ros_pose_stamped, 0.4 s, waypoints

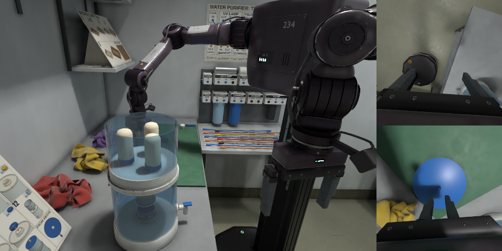R 464 -381 891, 0 1 -100, -52 85 0, 26. L 383 298 1046, 0 0 -100, 94 -33 0, 110. Base. Camera 726 469 1322, -48 -80 -36, -86 50 3
right_pose: {position: {x: 0.4639, y: -0.3811, z: 0.8914}, orientation: {x: -0.271, y: 0.962, z: 0.003, w: 0.002}}
right_gripper: {position: 0.0258}
left_pose: {position: {x: 0.3828, y: 0.2983, z: 1.0458}, orientation: {x: 0.817, y: 0.577, z: -0.003, w: 0.000}}
left_gripper: {position: 0.1100}
base: {forward: 0.0000, left: 0.0000, turn_left: 0.000}

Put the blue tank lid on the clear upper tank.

right_pose: {position: {x: 0.4625, y: -0.3793, z: 0.8070}, orientation: {x: -0.271, y: 0.963, z: 0.002, w: 0.005}}
left_pose: {position: {x: 0.3828, y: 0.2985, z: 1.0458}, orientation: {x: 0.817, y: 0.577, z: -0.003, w: 0.000}}
base: {forward: 0.0001, left: 0.0000, turn_left: 0.000}
